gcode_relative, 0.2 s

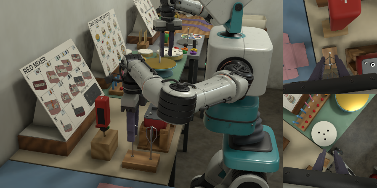R 351 -328 1048, 0 0 -100, -87 -50 0, 30. L 366 265 937, 0 0 -100, 0 -100 0, 38. Base. Camera 114 1247 1549, 20 -89 -41, -97 -23 1

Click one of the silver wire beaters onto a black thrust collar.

T2 G91 G1 X0.0 Y0.0 Z9.1 A0.0 B0.0 C0.0 S27.5
